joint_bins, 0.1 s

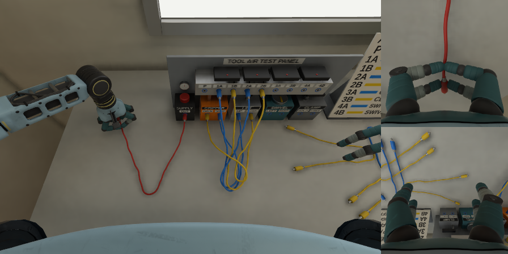R joints 115 113 -111 126 84 -97 -75, 302 -451 191, 0 0 -100, 0 100 0, 112, tips 19 -66 131, 19 66 131, -19 66 131, -19 -66 131. L joints 60 52 -81 94 72 -77 -21, 471 252 31, -1 -1 -100, -44 90 -1, 0, tips 19 6 108, 19 -7 108, -19 -12 107, -19 12 107. Torso joints 752. Base. Head 0 60. Camera 119 -1 616, 51 0 -86, 0 -100 0

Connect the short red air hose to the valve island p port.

128 128 128 128 128 128 128 255 128 128 128 128 128 128 128 128 128 128 128 128 128 128 128 128 128 128 128 0 128 128 128 128 128 128 128 128 128 128 128 128 128 128 128 128 128 128
